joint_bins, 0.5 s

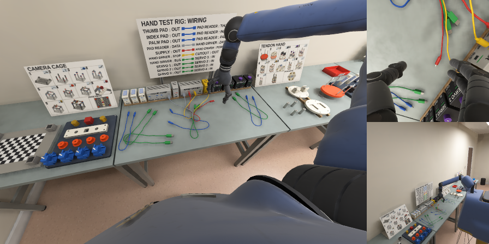R joints 117 53 -123 113 -74 10 124, 695 -368 91, 0 0 -100, 92 39 0, 102, tips 0 -63 177, 15 62 178, -15 61 178. Torso joints 607. Base. Head -12 52. Camera 129 -22 615, 60 -12 -79, -21 -98 0

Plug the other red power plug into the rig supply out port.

113 133 122 122 140 115 134 185 128 125 128 128 132 128 128 132 128 128 128 128 128 128 128
